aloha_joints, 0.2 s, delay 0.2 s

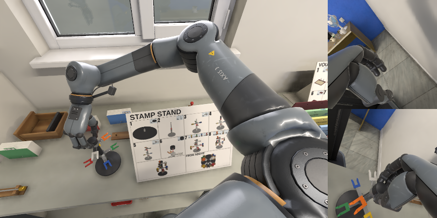R joints 99 38 -105 78 -28 69 78, 469 53 206, -1 0 -100, -74 67 0, 19, tips 17 29 123, 25 66 125, 6 63 125, -13 42 57. L joints 109 102 -116 100 -81 114 -14, 379 446 262, 0 0 -100, 91 -42 0, 42, tips 16 -18 123, 26 -76 124, 6 -76 124, -13 -40 67. Torso joints 617. Base. Camera 122 -39 624, 61 -35 -72, -49 -87 0
[1.896, 1.774, -2.025, 1.739, -1.418, 1.996, -0.242, 0.44, 0.016, -0.018, 0.123, 0.026, -0.076, 0.124, 0.006, -0.076, 0.124, -0.013, -0.040, 0.067, 1.731, 0.669, -1.839, 1.368, -0.491, 1.202, 1.369, 0.20, 0.017, 0.029, 0.123, 0.025, 0.066, 0.125, 0.006, 0.063, 0.125, -0.013, 0.042, 0.057, 0.617, 0.000, 0.000, 0.000]

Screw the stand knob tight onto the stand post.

[1.897, 1.778, -2.025, 1.743, -1.419, 1.996, -0.241, 0.43, 0.016, -0.018, 0.123, 0.026, -0.077, 0.124, 0.006, -0.076, 0.124, -0.013, -0.040, 0.067, 1.732, 0.670, -1.839, 1.372, -0.492, 1.198, 1.372, 0.04, 0.020, 0.059, 0.111, 0.024, 0.049, 0.119, 0.006, 0.047, 0.117, -0.013, 0.042, 0.057, 0.618, 0.000, 0.000, 0.000]
